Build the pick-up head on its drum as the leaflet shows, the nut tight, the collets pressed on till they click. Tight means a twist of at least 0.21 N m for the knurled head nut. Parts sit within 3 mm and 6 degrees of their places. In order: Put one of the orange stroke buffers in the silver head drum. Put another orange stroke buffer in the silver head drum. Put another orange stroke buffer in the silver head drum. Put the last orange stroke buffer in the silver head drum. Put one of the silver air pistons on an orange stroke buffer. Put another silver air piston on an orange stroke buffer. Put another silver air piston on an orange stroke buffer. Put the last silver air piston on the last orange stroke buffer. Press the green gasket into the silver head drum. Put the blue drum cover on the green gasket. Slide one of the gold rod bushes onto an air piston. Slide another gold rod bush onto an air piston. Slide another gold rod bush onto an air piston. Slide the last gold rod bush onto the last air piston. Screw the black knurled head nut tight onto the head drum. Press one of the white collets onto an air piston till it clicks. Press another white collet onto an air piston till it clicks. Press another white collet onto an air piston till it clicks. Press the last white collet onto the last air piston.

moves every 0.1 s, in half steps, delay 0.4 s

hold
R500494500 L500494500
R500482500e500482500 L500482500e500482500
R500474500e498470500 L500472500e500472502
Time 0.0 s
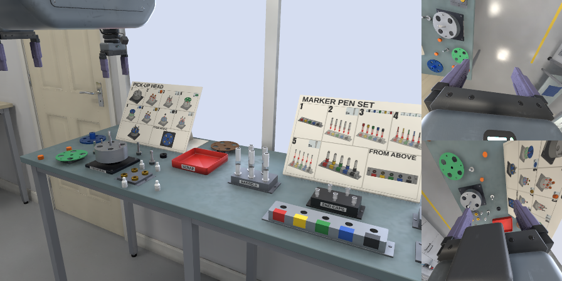C519 R402541594498600499554502584094e462432570 L360523499500600495447495415094e341413438

R498474502e498472502 L498476502e500474502
Re500486500 L500490500
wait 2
R500498500
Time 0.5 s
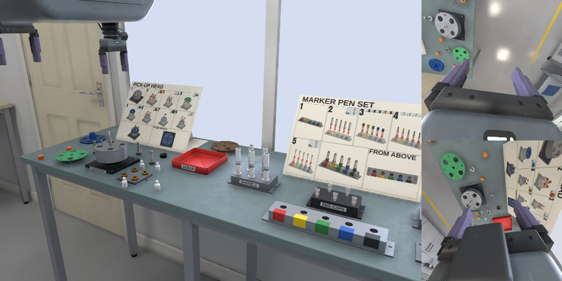C519 R402537595498600499553502584094e462429570 L360519499500600495448495415094e341409438

hold
hold
B500501495
B499503486
B499506476
B498509466
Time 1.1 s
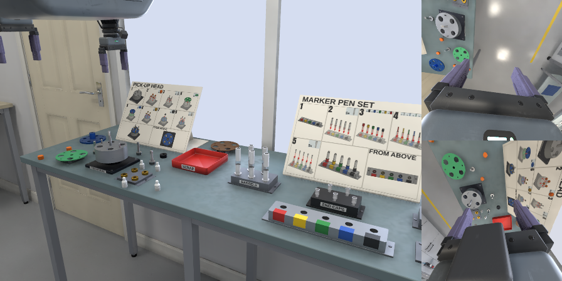C519 R402536594498600499553502584094e461427570 L360518499500600495448495415094e341408438

B498512456
B498514447
B498515440
B498517434
B498518428
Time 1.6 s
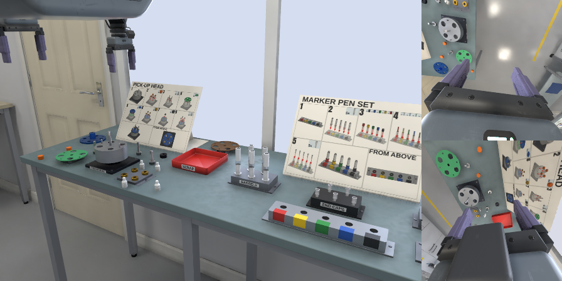C519 R412536594498600499559502581094e470427566 L364518502499600495442495419094e340408442

B497519424
B497520422
B497520422
B498520422
B498519425
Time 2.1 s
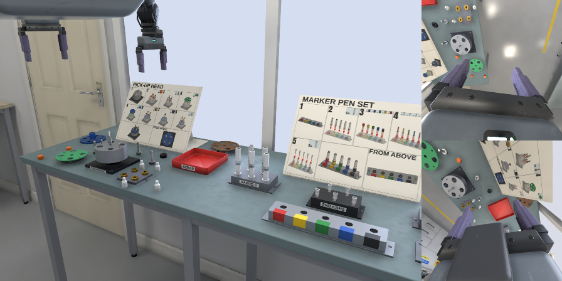C519 R447536586498600499576502564094e496427545 L378518508498600495424495435094e341408455

B498518428
B497517433
B497516439
B498514446
R500500500 B499511454
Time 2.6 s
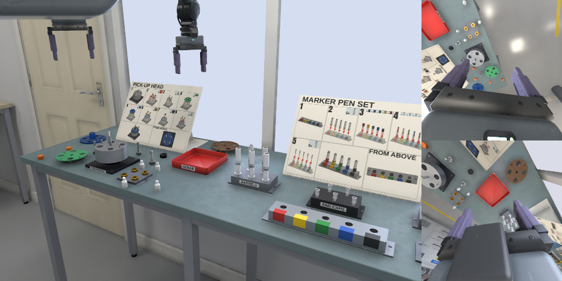C519 R486536565498600500592502539094e521427511 L397518510497600496408495460094e347408471

B499509464
B498507474
L498500500 B499504484
B500501493
B505499494
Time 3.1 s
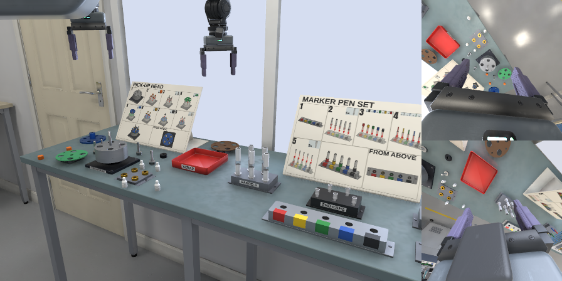C519 R510536542498600501598502518094e533427481 L411518508496600497402495481094e353408482

B513498485
B522496473
B530494463
B537492454
B542487446
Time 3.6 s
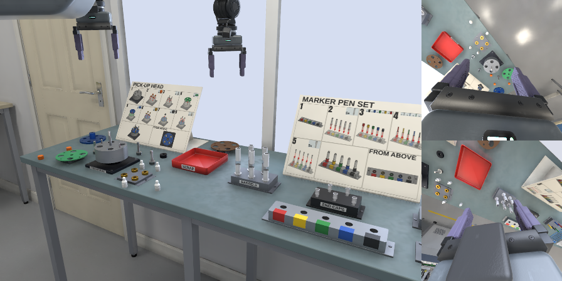C519 R516536535498600501599502512094e535427474 L415518508496600497401495487094e356408485

B543480438
B546474432
B550472427
B555474424
B559478423
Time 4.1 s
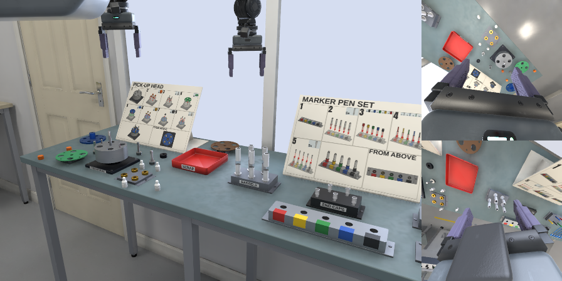C519 R535536535498600501600502497094e545427472 L432518523495600498400495502094e370408509

B561481422
B561484423
B560486425
B557487429
B552488434
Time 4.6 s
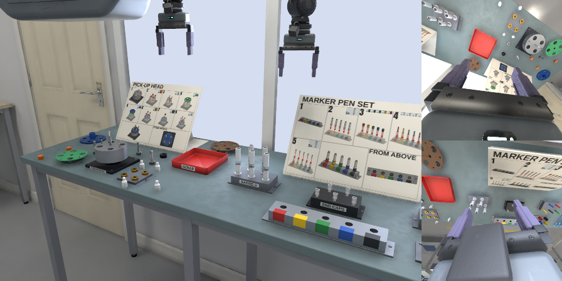C519 R578536523498600501595502469094e569427460 L475518541495600499405495530094e411408544

L500500498 B547489441
B541491449
B534492457
B526494466
B518496477
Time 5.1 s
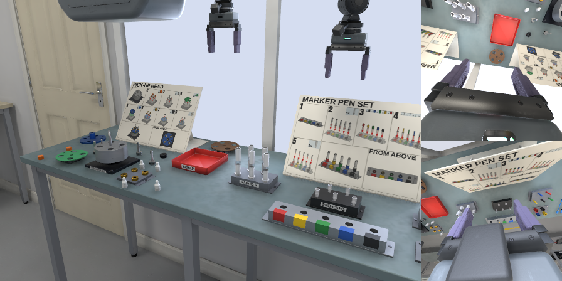C519 R610536506499600502583502444094e584427447 L516518551495600501417495555094e456408572

B510499488
hold
hold
hold
hold
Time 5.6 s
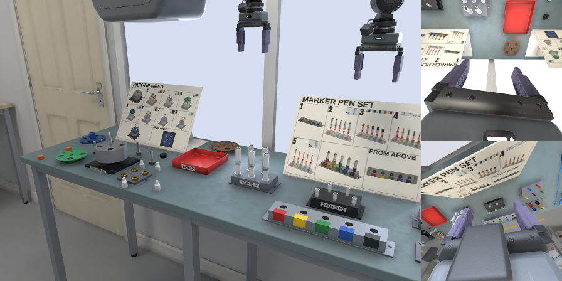C519 R625536492499600502573502432094e590427438 L539518552495600501426495567094e482408581

hold
L500500500500456500460
L500500500500412500460
L500498500500396500460
L500500500500394500500
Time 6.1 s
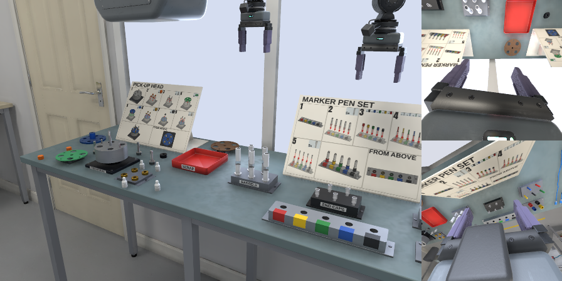C519 R625536492499600502573502432094e590427438 L539518552495600501426495568094e483408582

L500500500500394500460
L500500500500396500462
L500500500500396500500
L500500500500396500500
L500500500502396500500
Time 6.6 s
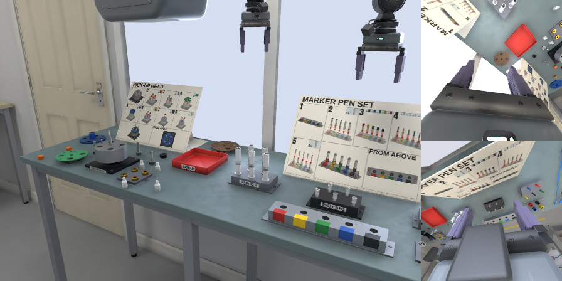C519 R625536492499600502573502432094e590427438 L540518551496600497401495491067e484413587

L500500500500394500500e503522510
L500500500500394500500
L500502500500396500500e502512504
L500502498500396500500e502504500
L500500500500394500500e502504500
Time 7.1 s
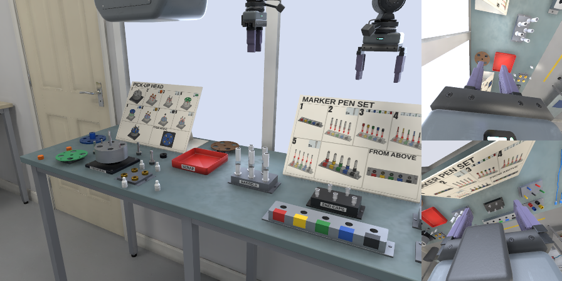C519 R625536492499600502573502432094e590427438 L541518551500600495454496412036e484422593

L500500500500394500500e500500500
L500502500500396500500e500500500
L500500500500396500500e500496498
L496500502500402500500
L471504506500434500500
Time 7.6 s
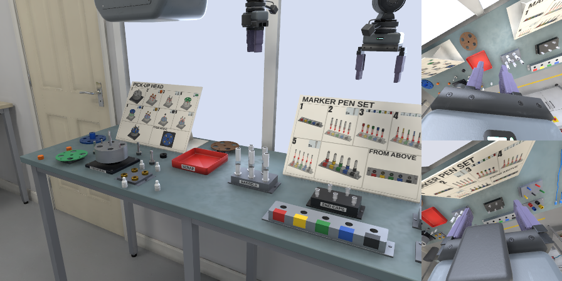C519 R625536492499600502573502432094e590427438 L541518552505600497550495414036e485425594

L445512512500466502500
L422522518500480502500e460508547
L408532519500480500500e452512552
L404540519500478500500e452522552
L406546517500478500500e456528547
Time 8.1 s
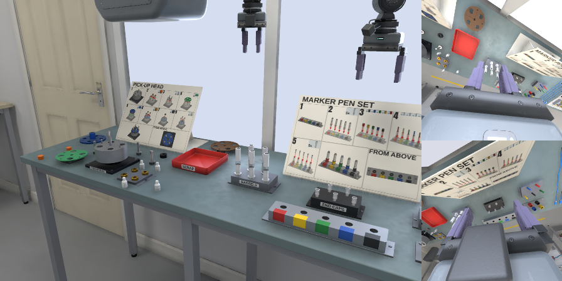C519 R625536492499600502573502432094e590427438 L537519553505600501597495475036e483426597

L410548517500480500500
L410550519500480502500
L410554521500478502500
L410554523500478500500
L410554521500478500500
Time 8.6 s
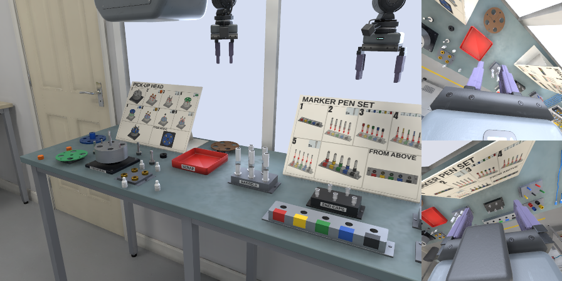C519 R625536492499600502573502432094e590427438 L512529558505600502600495495036e471431610

L412554519500478500500e448538530
L412554517500478500500e440550529
L410554519500478502500e427562530
L410556519500478502500e418560528
L414558521500478500500
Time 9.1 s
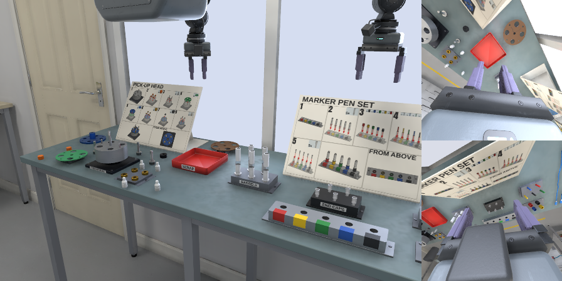C519 R625536492499600502573502432094e590427438 L487544564504600503599495516036e457442621

L416558522500478500500e381566513
L416558520500478500500e354576501
L416560520502478500500e341570486
L414560517502478500500e338550469
L417560516500480500500e349524458
